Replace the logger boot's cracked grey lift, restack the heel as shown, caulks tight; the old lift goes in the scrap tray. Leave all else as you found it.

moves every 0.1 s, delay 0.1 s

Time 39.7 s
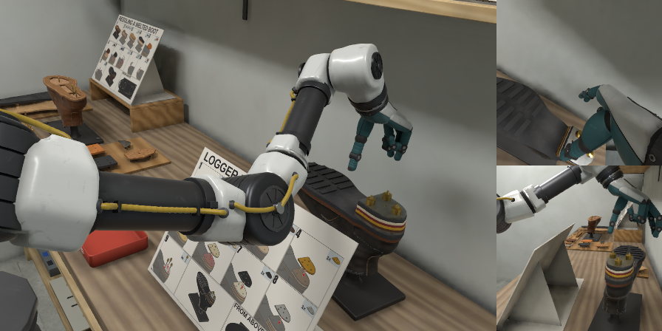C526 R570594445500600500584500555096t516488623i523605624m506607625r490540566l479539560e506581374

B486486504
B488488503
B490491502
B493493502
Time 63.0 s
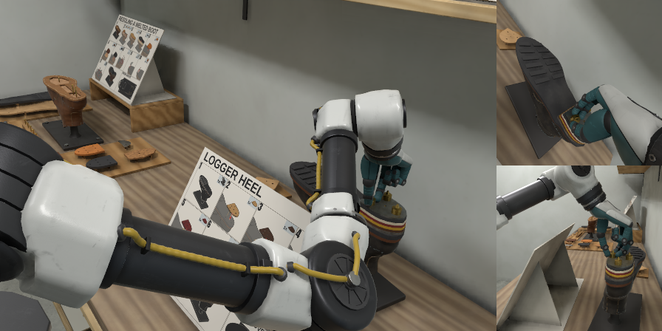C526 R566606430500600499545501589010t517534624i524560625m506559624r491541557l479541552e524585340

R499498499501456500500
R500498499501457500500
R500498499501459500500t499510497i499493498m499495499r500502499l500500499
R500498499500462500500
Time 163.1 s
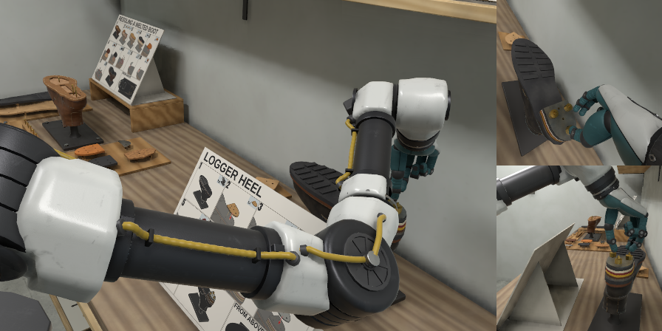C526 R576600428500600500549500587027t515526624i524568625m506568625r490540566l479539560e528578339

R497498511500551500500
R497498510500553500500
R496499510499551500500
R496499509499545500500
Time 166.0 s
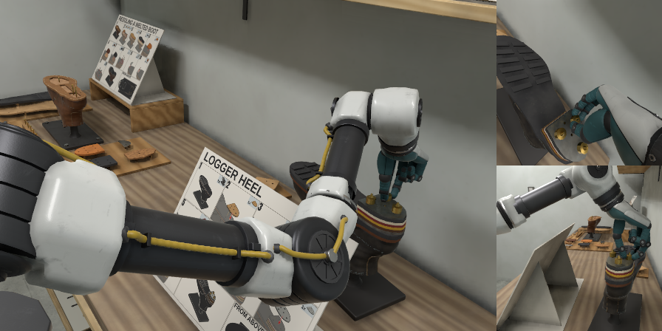C526 R575607435500600499549501587007t516536623i523557625m505557625r490540559l479540553e520584352

R499498499501462500500t499516494
R499498499500466500500
R499498499500475500500r499502499l500501499
R498498499500487500500
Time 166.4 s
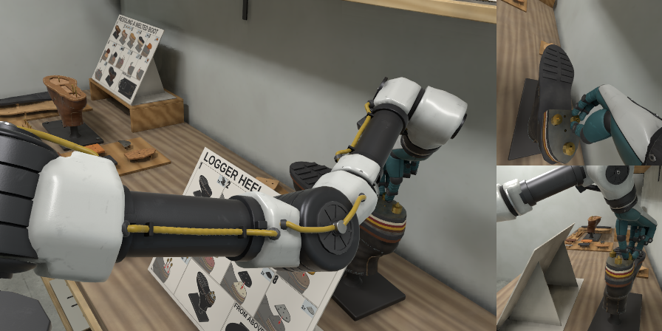C526 R575606436500600500496500600008t516534623i523558625m505557625r491541557l479540552e521574358

hold
Rt498518494r500501500l500501500
hold
R499498498500502500500t498514496i499492498m500494498
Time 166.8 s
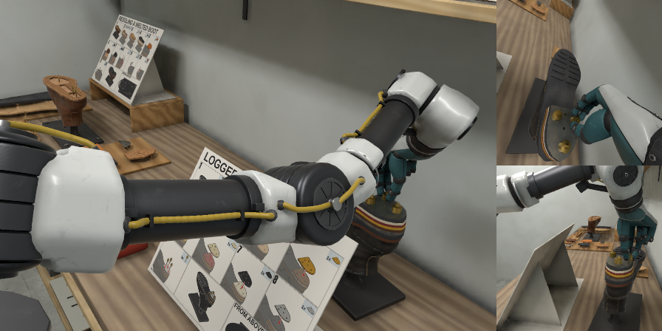C526 R575606436500600500484500599009t516534624i523558625m505557625r490542556l478542551e521570362

R499498498500512500500t500505498i500497499m500498499
R499498499500524500500t500499500i500501500m500501500l500499500
R498498498500533500500t500497500i499504500m500503500r500499500
R498498498501538500500t501496500i500505500m500504500
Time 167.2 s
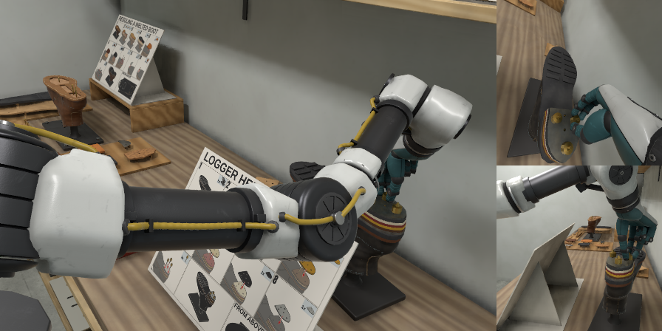C526 R575606436500600499500501600011t515532624i524558625m505558625r490543556l478542551e522575357

R498499498501542500500i500503500
R498499499500546500500t501500500
R498498500500549501500t500501500i500501500m500503500r500500502l501500501
R498498500500552500500r500499503l501499503
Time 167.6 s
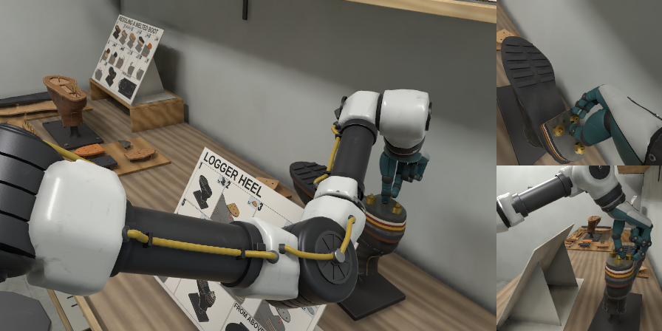C526 R575607435500600500555500584018t516529624i524563625m505562625r490542556l478541551e520584351

R498498500500552500500t499500500i500501500r500499504l501498502
R498499500499551500500m501501500r500499504l501498503
R498498500499549500500t499499500i500501500r500499504l500498503
R497498499499543500500r500500504l500501504
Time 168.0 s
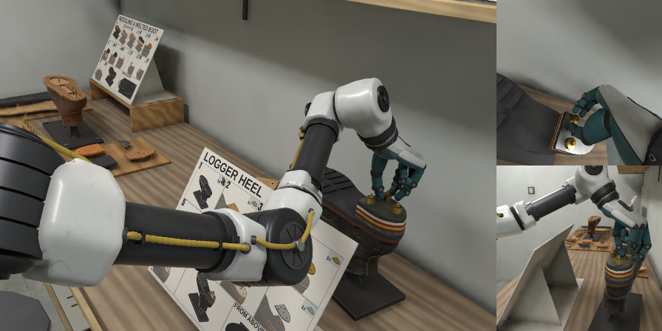C526 R575606435499600501596500527019t515530624i524564625m506565625r490541560l479539554e509587365

R497497499499531499500r500500502l500501503
R498498498499517499500r500500502l500500503
R498498498r500500502l500500502
hold
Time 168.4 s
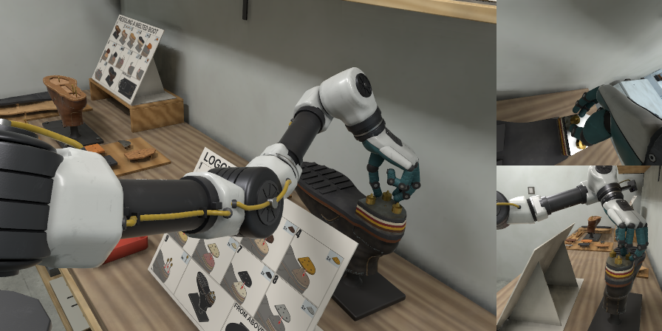C526 R575606436500600501598500482020t515529624i524565625m506565625r490540564l479539558e502579378

hold
R499498499500499500500t500504501i500495500m500495500
R499498500500498500500
R499498499500497500500t500504500i500494500m500495500
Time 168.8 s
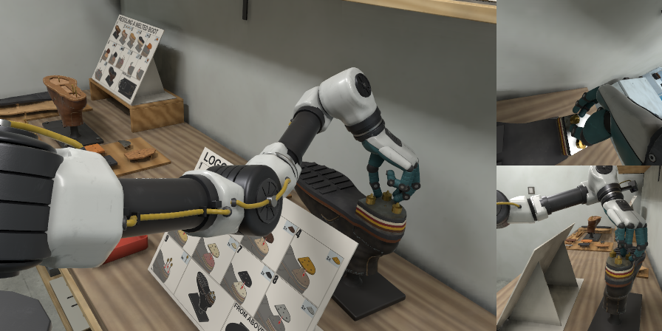C526 R575606435500600500598500481019t515530624i524564626m506564625r490540566l479539559e502579378

R498498499500497500500i500499499m500499499
R498498498500496500500t501508497i499497498m500497498r500500499l500500499
R498498498500492500500t502516495i498494498m500494497r500500497l500500497
R499498498500483500500t502519493i498491497m499492496l501500497
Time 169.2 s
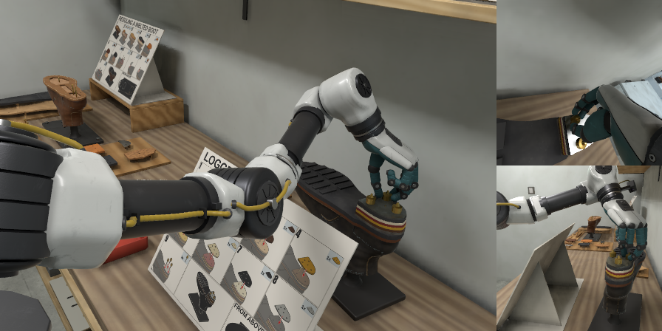C526 R575606436500600500599500486012t515532624i524560625m506560625r490540565l479539559e502580377

R499497498500473500500r500500497
R499498498500463500500t501518494i499491497m499492497r500500497l501501498
R499498498500455500500l501500498
R500498499500452500500r500500497l500500498
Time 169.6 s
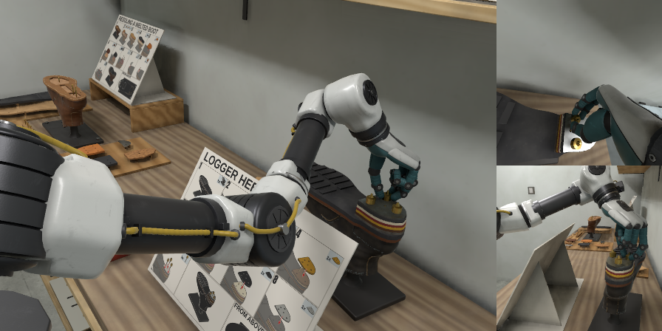C526 R575607436500600500598500521009t515534624i524559625m505559624r490540562l479540556e507587368

R500498499501451501500i498491497l500500498
R499498499501451501500r500501497l500500498
R499498499501451500500
R499498499501453500500t500518494l500501498
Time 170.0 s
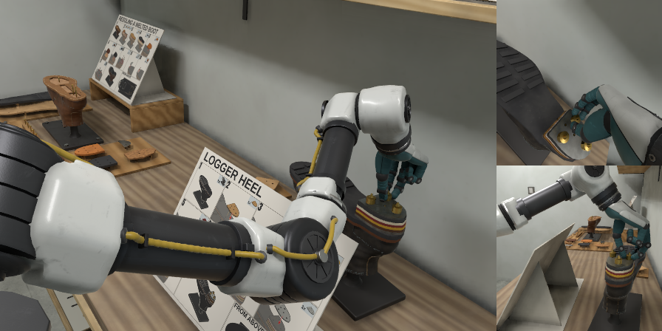C526 R575607435500600499563501577009t516534624i524559625m505558624r490540559l479540553e518586353

R499498499500456501500m501493497r499501498
R499498499500461501500
R499498500501466500500
R498498500501475500500r500502499l500501499
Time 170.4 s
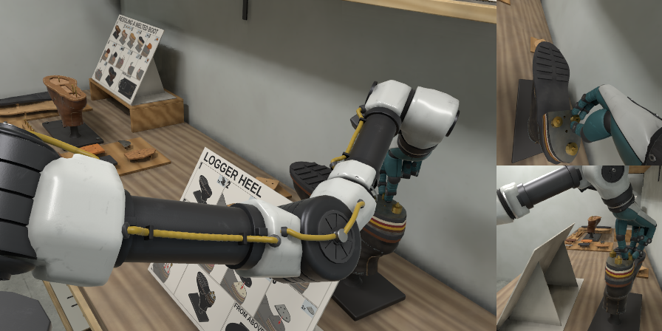C526 R575606435500600499507501600009t516534624i524559625m506559625r490542556l478541551e522577356

R497498500501487500500
hold
R498498499500500500500
hold
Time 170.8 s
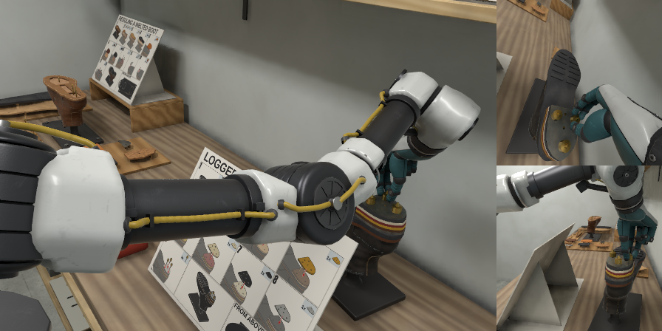C526 R575606435500600500484500599009t516534624i524559625m506558625r490543556l478542551e521570362

Rt499518493
R498498499500502500500t499514496i499493498m500495498
R498498499500512500500t500505498i500498499m500498499
R498498499500524500500t500499500i500501500m500501500
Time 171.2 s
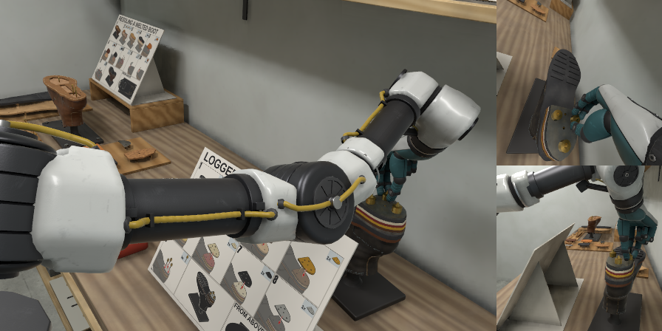C526 R575606435500600500485500599009t515534624i524559625m506559625r490543555l478542551e521570362

R498498499500533500500t500497500i500504500m500503500
R498498499500538500500t501496500i500505500m500504500
R497498499500542500500t501497500
R497498499500546500500r500499502l500499501
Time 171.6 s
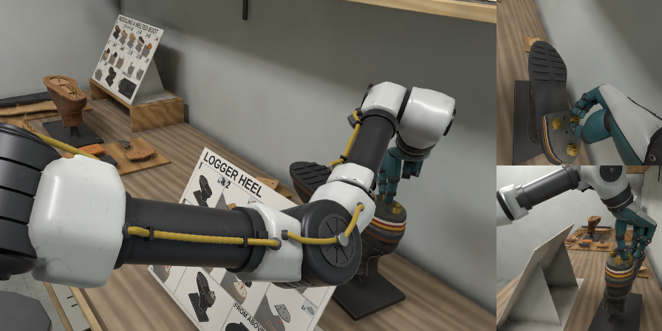C526 R575606435500600499526501597016t515531624i524562625m507561625r490543555l478542551e522580352

R498499499500550500500i499501500m500502500r500498504l500498504
R499499500500551499500r500496505l501498506
R499498500500552499500t499500500r500498506l500500504
R498498499499551500500r500499503l501500502
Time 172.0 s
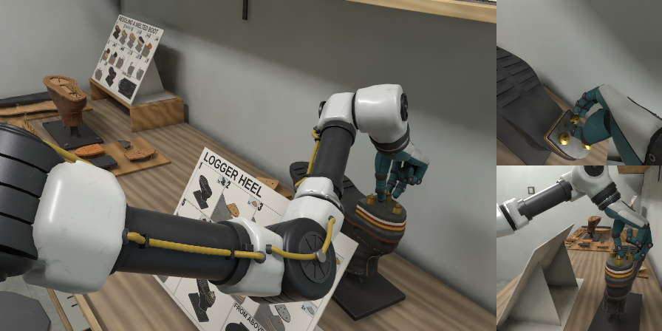C526 R575606435499600500581500559020t516529624i524564625m507564625r490541559l478540554e515587357

R498498499499549500500r500500502l500500502
R498498499499542500500r500500502
R498498499499532499500
R498498498499517499500r500500502l500500502
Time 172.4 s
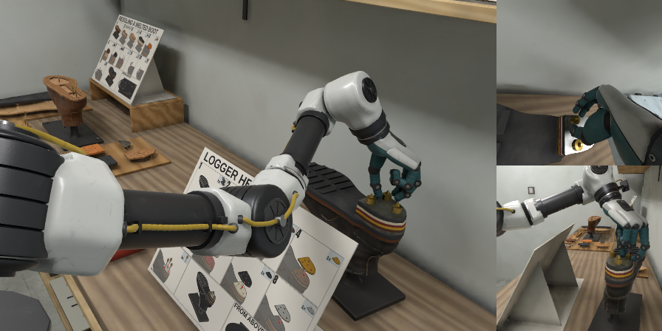C526 R575606436499600501600501496020t515529624i523564625m507565625r490540563l478540557e504582374

Rr500500502
Rl501500501
Rl501499501
Rt500504500i500498500m500497500
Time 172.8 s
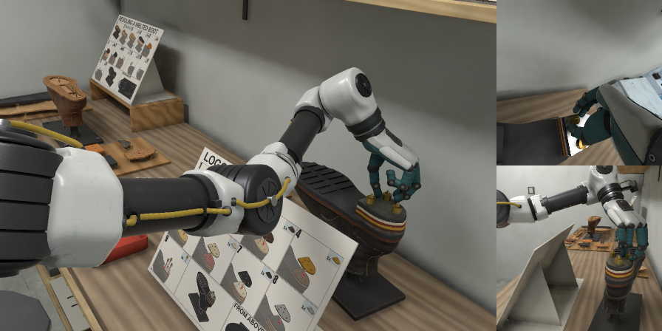C526 R575606435500600500598500481020t515529624i523564625m507565625r490540566l478540559e502579378

R498498499500499500500t500505500i500497500m500496500
R498498499500498500500t500505500i500497500m500496500
R499498498500498500500t500499500i500496501m500496501
R499498498500498500500m500496501
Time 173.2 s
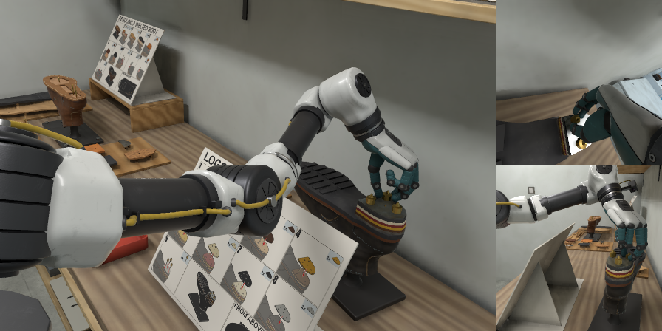C526 R575606436500600500598500482014t515532625i523562625m507561625r490540566l479539560e502579378

R499498498500496500500t500502500i500498500m500499500
R498498499500493500500t501508498m500499498l500500499
R498498499500485500500t501512497i499497498m499497498r500500497l500500497
R499498499500475500500t501513496i499496498m499496498l501500497
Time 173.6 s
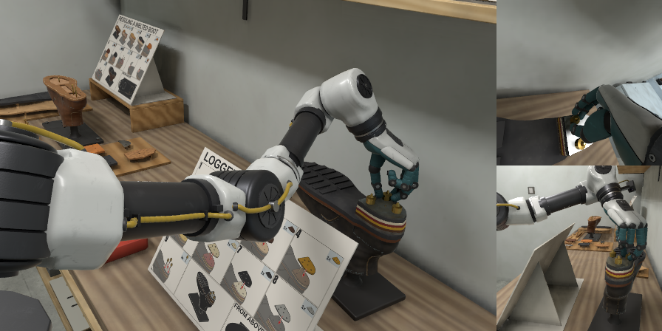C526 R575606435500600500599500488013t515532625i524560626m507559625r490540566l479539560e503581376

R500498498500465500500i499495498m500495498r500500497
R500498498501457500500t500512496i499494498r500500497l501501497
R499498498501452500500
R499498499500450500500r500500497
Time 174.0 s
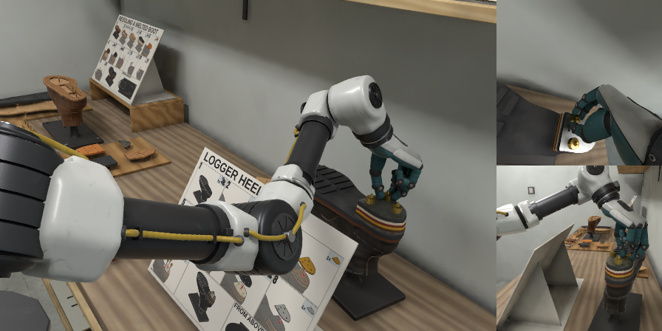C526 R575607435500600500595500532010t516534624i523560625m506558625r490540562l479539556e509587365

R499498499500450501500r500500497l500500498
R499498499501451501500
R499498499501454501500r500501498l500500498
R499497499501457500500
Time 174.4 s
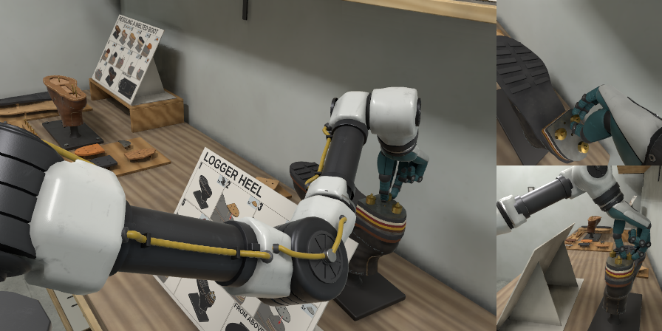C526 R575607435500600499551501586010t516534624i523560625m506559625r490539559l479540553e520584352

R498497499501460500500
R499497499501466500500t499511497r499501499l500501499
R498497500500473500500
R498497499500484500500
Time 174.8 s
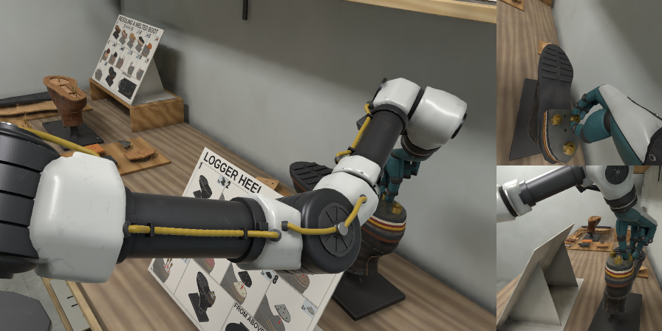C526 R575607435500600500503500600010t516534624i523560625m507559625r491540558l479540552e522575357

Rr500501499l500501499
hold
hold
R498498498500512500500t499508498i500497499m500497499
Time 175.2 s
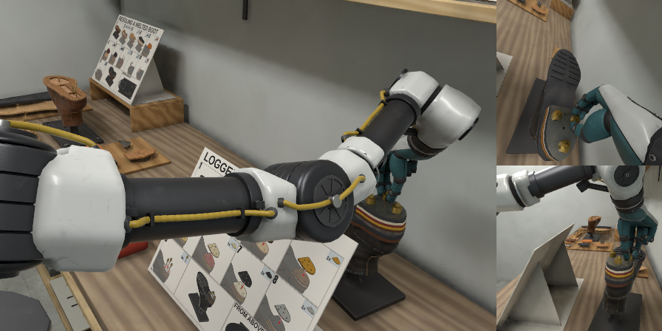C526 R575606436500600500484500599010t516534624i523559625m507559625r490542556l478542551e520569362

R498498498500523500500t500502500i500499500m500499500
R498498498500532499500t500499500i500502500m500502500
R498498499500537500500t501496500i500504500m500503500
R498498499500541500500m500503500
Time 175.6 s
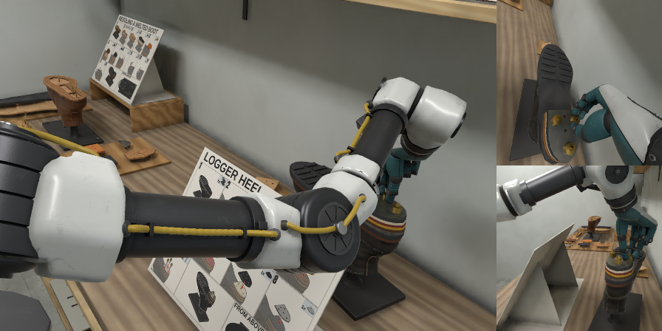C526 R575606435500600499511501599012t515533625i524560625m507560625r490542556l478542551e522577354

R498498499501546500500m500502500
R497499499500550500500m500502500r500500503l500500502
R498499500500551500500i500501500m500502500r500499504l500499504
R498498500500552500500r500497505l501498506
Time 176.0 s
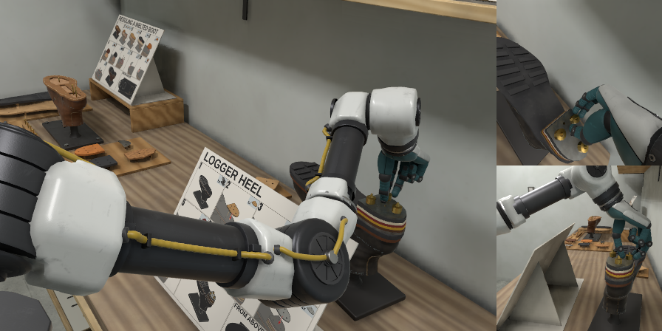C526 R575606435499600500567500574019t515529624i524563625m507563625r490542557l478542551e518586353

R498498499499552500500r500499506
R498499499499550500500l500500503
R497499499499543499500r500501503l500500502
R497498499498533499500r500500502
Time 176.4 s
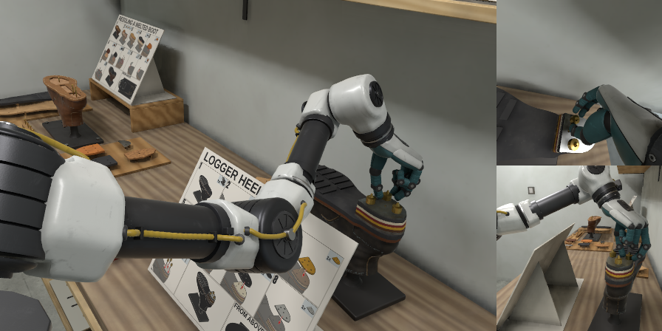C526 R575606435499600501599501511020t515529624i524564625m507565625r490540564l479540557e506585370

R498498498499518500500
R498498498499506500500l500499501
hold
hold
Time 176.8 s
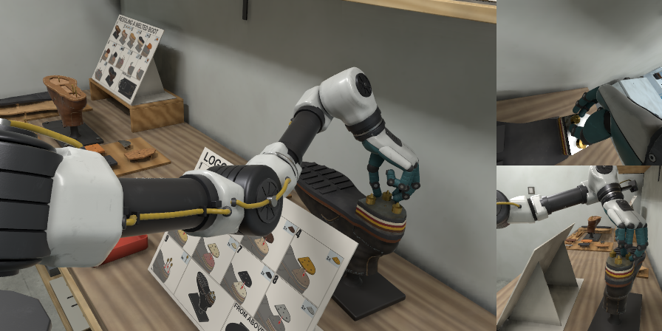C526 R575606435500600500598500481020t515529624i524564625m507565625r490540566l478540559e502579378

R499498499500499500500t500503500i500499500m500498500
R499498500500498500500t500505500i500496500m500495500
R499497499500498500500
R498497499500497500500t500501500i500496500m500495500
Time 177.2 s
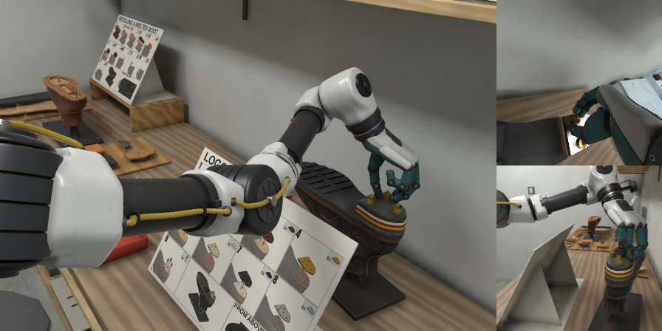C526 R575606436500600500598500482017t515531625i524563625m507563625r490540566l478539559e502579378

R499498498500495500500i500496500m500496500
R499498498500492500500t500506499i500499500m499498499
R498498498501484500500t501512497i499498499m499497498r500501498l501501498
R498498499501474500500t501516495i499497498m499496497r500500497
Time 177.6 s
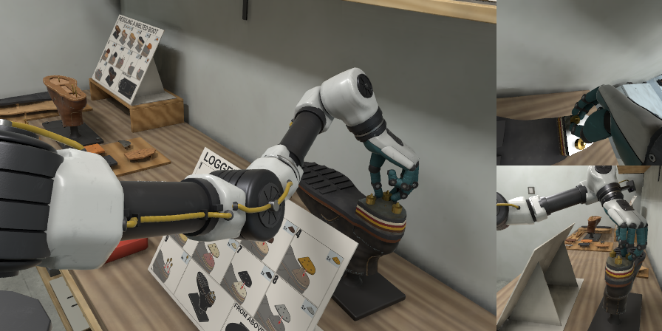C526 R575606436500600500599500489013t515531625i524559625m507559626r490540566l478539559e503581376

R499498498500463500500t500513495i499495498m500495497l501501497
R500497499500455500500t500513496i499494498m500494498r500500497
R500497499500451500500t499512496r500500497l500500498
R499497499501451500500r500500497l500500498
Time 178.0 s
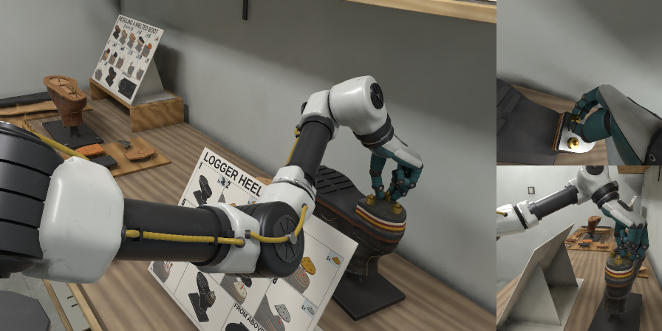C526 R575607436500600499593501536010t516534624i524560625m506559625r490540563l479540556e510587364

R499497499501450500500t499513496r500500497l500500498
R499497499501451501500
R499497499501454501500r500501497l500501498
R499497500501457500500
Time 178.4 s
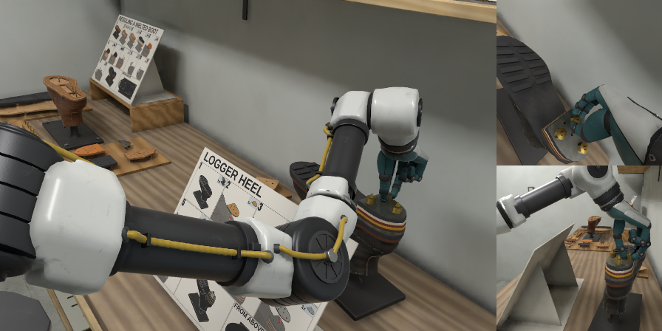C526 R575606435500600499549501587010t516534624i523560625m506559625r490540559l479540554e520584352

R499497500501461500500
R499497499501465500500t498513496r499501499l500501498
R498498499501474500500
hold
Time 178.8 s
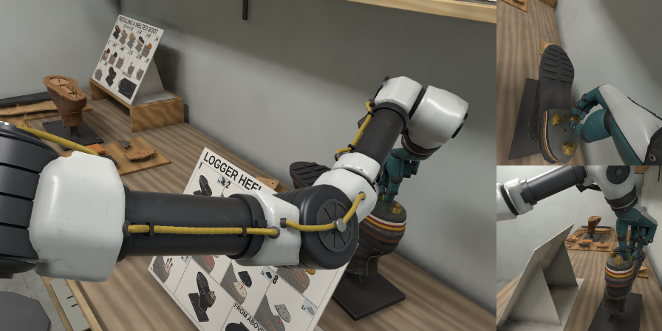C526 R575606435500600499495501600010t516534624i523559625m506558625r490541557l478541552e521574358

R498497499500497500500r500502499
hold
hold
R499498499500512500500t498510497i499496499m500496498
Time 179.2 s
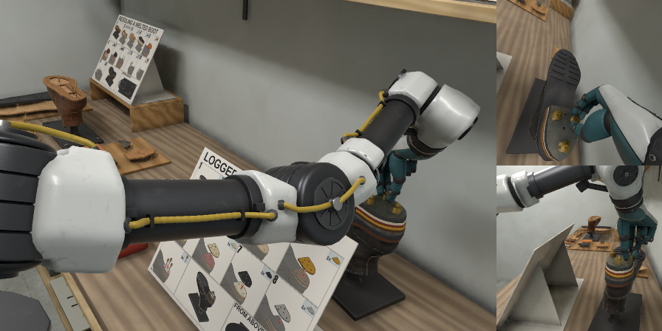C526 R575606435500600500484500599010t516534624i523559625m506558625r490543556l478542551e521570362

R499498499500524500500t499503499i500499499m500499499
R498498499500534500500t500499500i500501500m500501500r500499500
R499498499500538500500t501497500i500504500m500503500
R498498499500542500500t501496500i500504500m500504500
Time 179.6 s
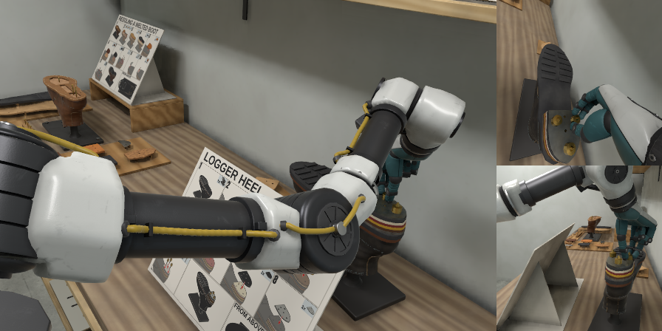C526 R575606435500600499512501599012t515533625i524560625m506560625r490543556l478542551e522577355

R498498500500546500500m500503500
R497498500500550500500t500498500i500501500m500503500r500499502l500499501
R498498500500551499500r500497503l500499503
R498499499500551499500t499500500i500501501r500499506l501498506
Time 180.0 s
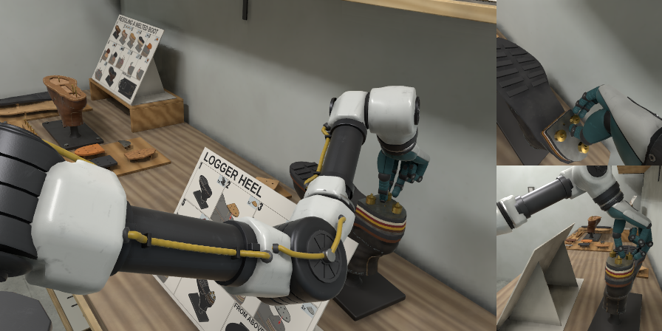C526 R575606435499600500569501572019t516529625i524564625m506564625r490542556l478542551e517586354

R498499499499552500500l500499504
R498499499499549500500r500500503
R497498500499542499500r500500502l500500502
R497498499499531499500r500500502
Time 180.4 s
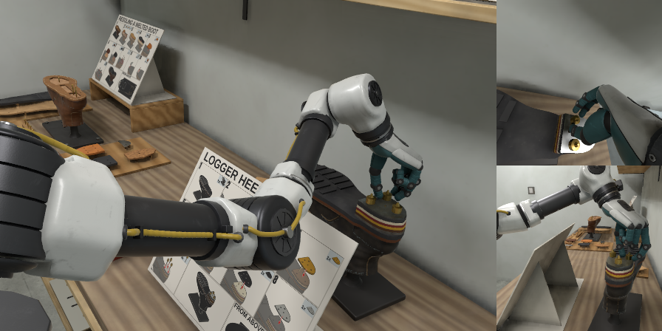C526 R575606436499600501600501510021t515529625i524565626m506565625r490541562l478540556e506585371

R497497498499517500500r500500502
Rr500500502l500500502
Rr500500502
Rl501500501
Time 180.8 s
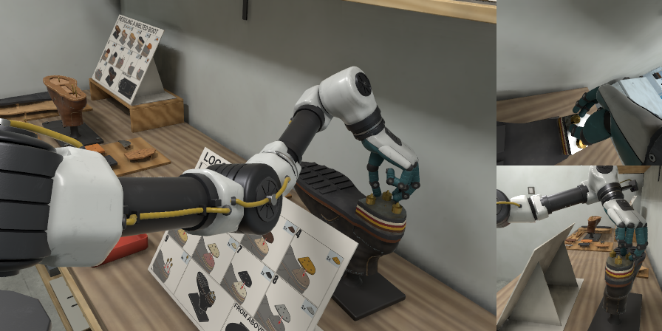C526 R575606436500600500598500481021t515529625i524565626m506565625r490540564l478540558e502579378

Rt500504500i500496500m500497500l501499501
R499498499500499500500t500505500i500494500m500495500
R499498499500498500500t500505500i500494500
R499498499500498500500t500505500i500495500m500495500
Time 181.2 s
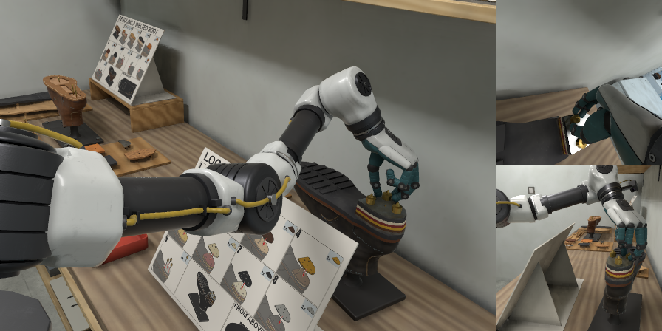C526 R575606436500600500598500481015t515532625i524562626m506562625r490540566l479539560e502578378

R499498498500497500500t500504499i500498499m500499499
R499498498500496500500t501509497i499496498m500497498r500500498l500501498
R499499498500493500500t501514495i499494497m500496497r500500497l501500497
R499498498500485499500l501500497
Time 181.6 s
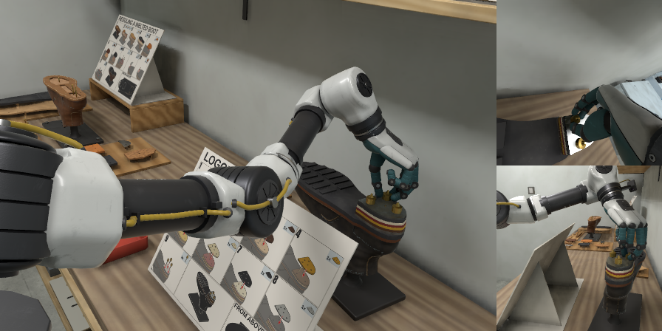C526 R575606436499600500599501486012t515533625i524559625m506560625r490540566l479539559e502579377

R499498498500475500500i499494498m500495498r500500497l501500497
R500498498501465500500r500500497
R500498498501457500500l500500498
R500498498500452500500r500500497l500500498
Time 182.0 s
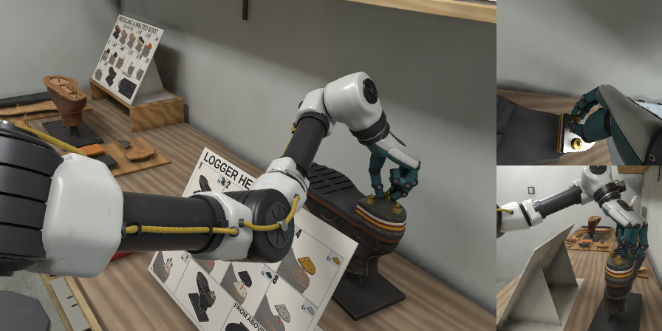C526 R575606436499600500598501517010t516534624i524559625m506559624r490540562l479539555e507586369

R500498499500450500500
R500498499500450500500m500496499r500501497l500501498
R500498499501451500500
R500498499501454500500
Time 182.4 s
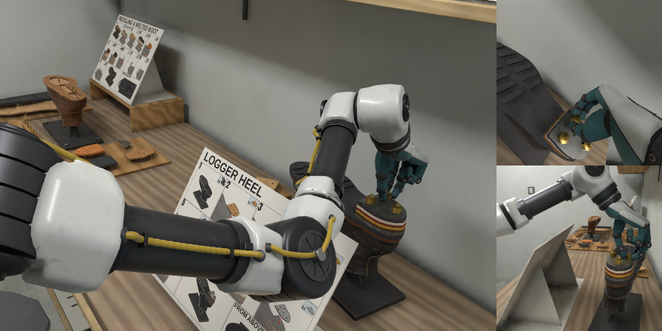C526 R575606435500600499565501576010t516534624i524559625m506559624r490540559l479540553e518586354

R499498499501457501500t499513496r499501499l500501499
R499498499501460501500
R499498499501464500500
R499498499501472500500i498493498r500501499l500501499
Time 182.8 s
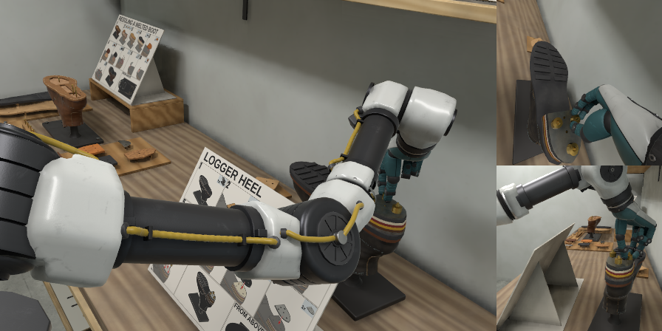C526 R575606435500600499510501599010t516534624i524559625m506559625r490541557l478541552e522577355

R498498499500484500500
hold
hold
R499498499500511500500t498511496i499494498
